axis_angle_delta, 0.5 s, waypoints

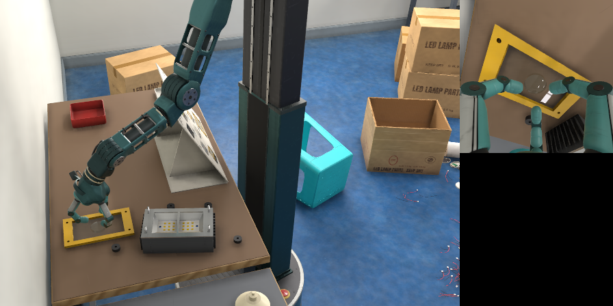R 537 25 36, -1 0 -100, -95 31 1, 48, tips 0 -33 136, 27 16 136, -28 16 136. Base. Camera 867 1204 1117, -46 -67 -58, -83 56 0

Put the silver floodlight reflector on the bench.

position: -8.5 11.8 8.5; rotation: -0.03 -0.02 -1.00 8.1; gripper: 4.7; thumb: 0.0 0.1 0.0; index: 0.0 0.0 0.0; middle: 0.1 0.0 0.0
base: 0.0 0.0 0.0
